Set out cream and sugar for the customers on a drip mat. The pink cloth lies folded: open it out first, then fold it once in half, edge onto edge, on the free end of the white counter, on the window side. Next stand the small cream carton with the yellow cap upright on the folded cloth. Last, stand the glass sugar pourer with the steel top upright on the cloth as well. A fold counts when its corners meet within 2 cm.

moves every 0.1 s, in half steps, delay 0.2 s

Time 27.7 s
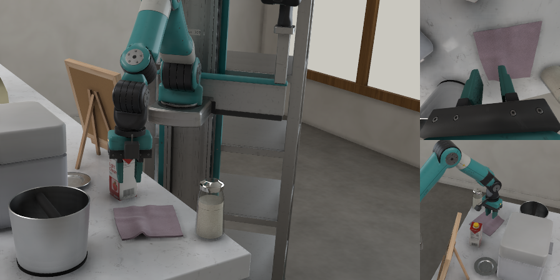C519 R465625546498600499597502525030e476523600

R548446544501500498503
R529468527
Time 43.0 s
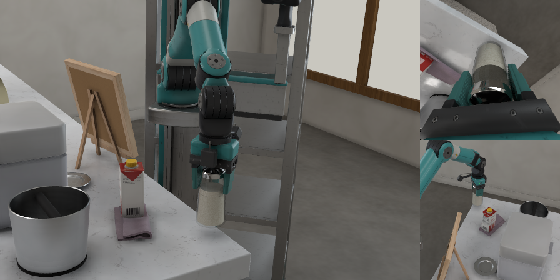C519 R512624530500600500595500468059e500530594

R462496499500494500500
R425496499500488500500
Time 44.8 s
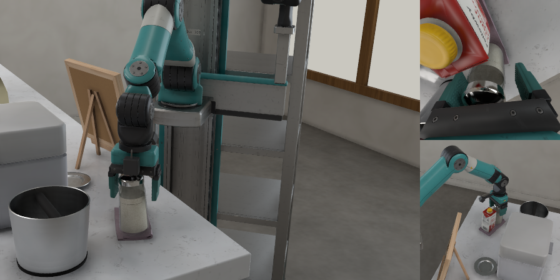C519 R470630529500600500600500493080e478533591

hold
R501462502
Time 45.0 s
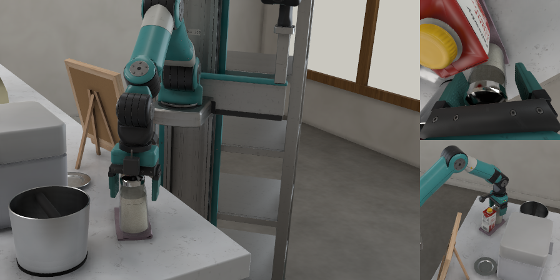C519 R470630529500600500600500493080e478533591

R501422502500500500503
R503402510
R503410524500500500507
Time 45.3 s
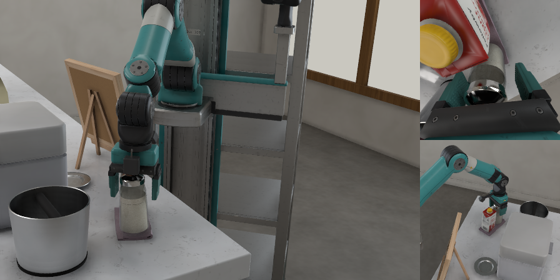C519 R470627529500600501600500493080e478532592

R506414548
R508422562
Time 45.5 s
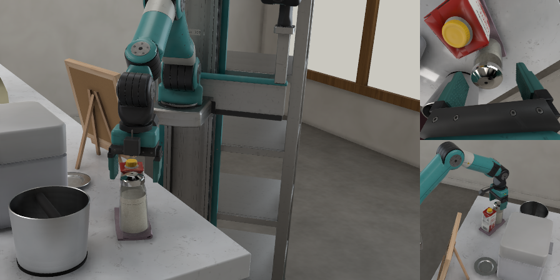C519 R470617529500600500600500493083e479527596

R507454544
R503484518
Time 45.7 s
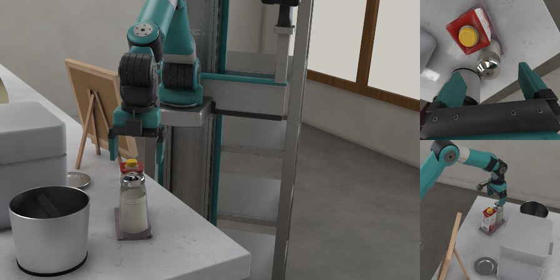C519 R470607534500600500600500493090e480520603

hold
hold
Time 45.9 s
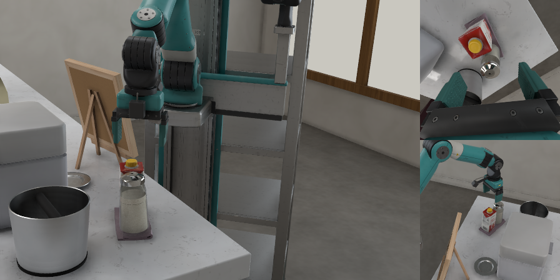C519 R471601540500600499600500493090e480516609

hold
hold
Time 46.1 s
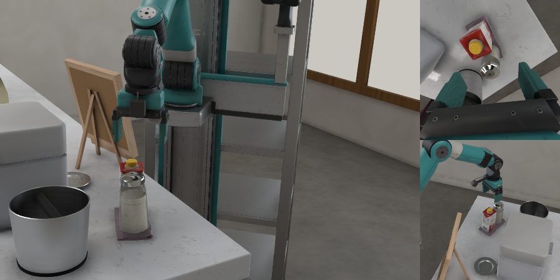C519 R471601540500600500600500493090e481515609

hold
hold
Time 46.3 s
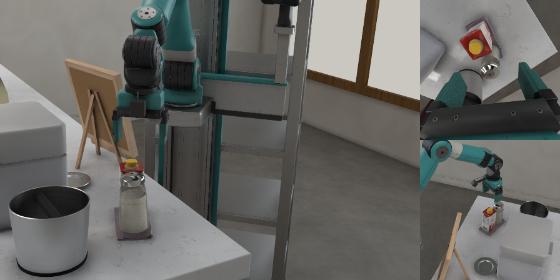C519 R471601540500600500600500493090e481515609

hold
hold
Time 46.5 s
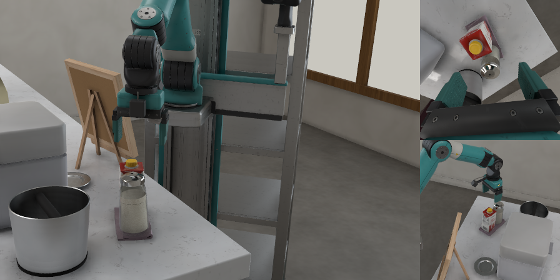C519 R471601540500600500600500493090e481515609

hold
hold
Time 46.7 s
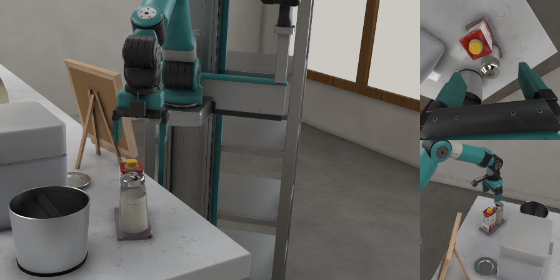C519 R471601540500600500600500493090e481515609

done
